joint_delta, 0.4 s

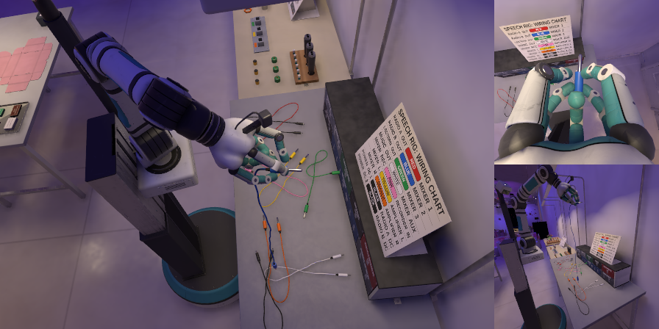R joints 63 -5 83 29 72 99, 394 -409 1637, 63 -23 -74, -77 -35 -54, 26, tips 0 -25 147, 24 -8 147, 4 17 149, 12 -17 93, -10 -4 142. Torso joints 876. Base. Camera 329 -766 2225, 2 54 -84, 96 -23 -13

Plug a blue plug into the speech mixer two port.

R495500499497499505485t500500500i500500501m495493496r500500500l504504497 B500500500
